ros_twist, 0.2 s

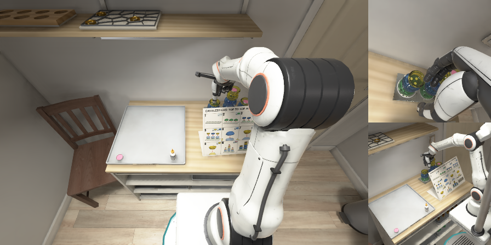R 694 -34 249, 1 0 -100, 94 -35 1, 50, tips 21 31 177, 34 103 178, 9 102 178, -14 57 94, -30 55 84. Base. Head 0 50. Camera 18 156 828, 64 0 -77, 0 -100 0

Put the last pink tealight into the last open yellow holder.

twist: {linear: {x: -0.018, y: 0.214, z: -0.045}, angular: {x: -0.01, y: -0.01, z: -0.31}}
gripper: {position: 0.051}
thumb: {thumb_x: 0.000, thumb_y: 0.000, thumb_z: 0.000}
index: {index_x: 0.000, index_y: 0.000, index_z: 0.000}
middle: {middle_x: 0.000, middle_y: 0.000, middle_z: 0.000}
ring: {ring_x: 0.000, ring_y: 0.000, ring_z: 0.000}
little: {little_x: 0.000, little_y: 0.000, little_z: 0.000}
cmd_vel: {linear: {x: 0.000, y: 0.000}, angular: {z: 0.00}}
head: {pan: 0.00, tilt: 0.00}
